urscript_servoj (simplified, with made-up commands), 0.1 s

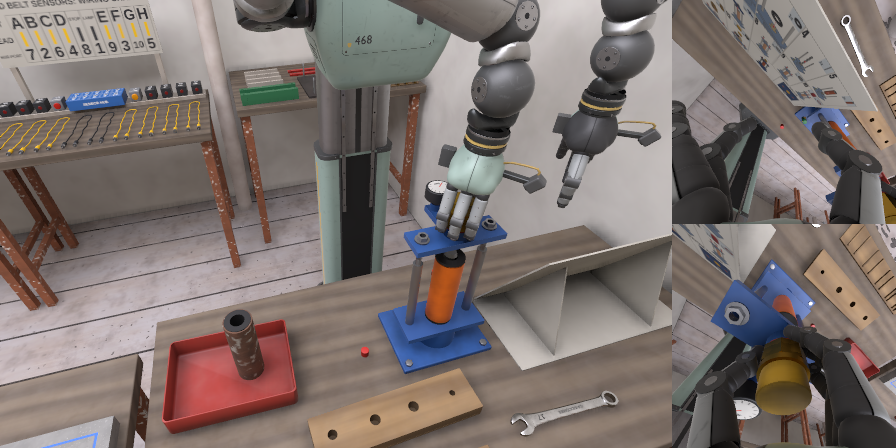R joints 113 3 -117 98 -65 21 -133, 477 9 318, -4 -6 -100, 72 -70 1, 37, tips 0 -30 145, 23 9 147, 0 25 146, -23 16 146. L joints 122 46 -126 123 -68 11 -62, 448 243 329, 0 0 -100, 71 -70 -1, 64, tips 0 42 145, 23 -102 129, 0 -40 147, -23 -103 129. Torso joints 852. Base. Camera 922 -317 734, -76 19 -62, 26 97 -3
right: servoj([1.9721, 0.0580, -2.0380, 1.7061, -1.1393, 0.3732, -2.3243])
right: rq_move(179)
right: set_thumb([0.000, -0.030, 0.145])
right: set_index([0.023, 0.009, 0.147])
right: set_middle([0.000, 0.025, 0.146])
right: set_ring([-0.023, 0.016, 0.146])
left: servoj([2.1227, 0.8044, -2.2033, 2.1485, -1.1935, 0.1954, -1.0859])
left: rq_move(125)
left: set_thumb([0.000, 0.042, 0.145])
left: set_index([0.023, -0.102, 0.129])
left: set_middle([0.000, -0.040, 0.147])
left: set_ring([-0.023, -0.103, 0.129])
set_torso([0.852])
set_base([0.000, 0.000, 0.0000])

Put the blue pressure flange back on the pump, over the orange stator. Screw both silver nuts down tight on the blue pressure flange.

right: servoj([1.9682, 0.0554, -2.0397, 1.6982, -1.1399, 0.3787, -2.3296])
right: rq_move(209)
right: set_thumb([0.000, -0.009, 0.138])
right: set_index([0.023, 0.001, 0.144])
right: set_middle([0.000, 0.011, 0.142])
right: set_ring([-0.023, 0.004, 0.141])
left: servoj([2.1226, 0.8053, -2.2034, 2.1507, -1.1933, 0.1937, -1.0846])
left: rq_move(124)
left: set_index([0.023, -0.103, 0.129])
left: set_middle([0.000, -0.041, 0.147])
left: set_ring([-0.023, -0.102, 0.128])
set_base([0.000, 0.000, -0.0003])
